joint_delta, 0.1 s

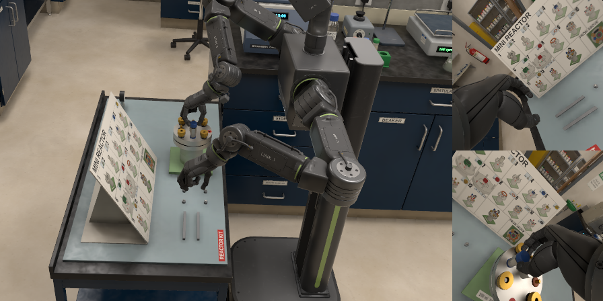R joints 121 7 -117 122 69 -71 121, 414 40 205, 0 0 -100, 100 0 0, 19, tips 12 22 105, 20 54 105, 5 54 105, -8 34 51, -18 33 47. L joints 126 101 -123 133 65 -65 37, 408 372 206, 0 0 -100, -100 0 0, 33, tips 12 -17 104, 20 -62 106, 5 -62 105, -8 -34 55, -18 -33 50. Torso joints 729. Base. Camera 452 1534 1146, -8 -82 -57, -100 4 8

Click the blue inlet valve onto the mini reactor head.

R502501501500502500499502t500499500i500501500m500501500r500500500l500500500 L500501500500500500500499t500500500i500500500m500500500l500500500 B500500500
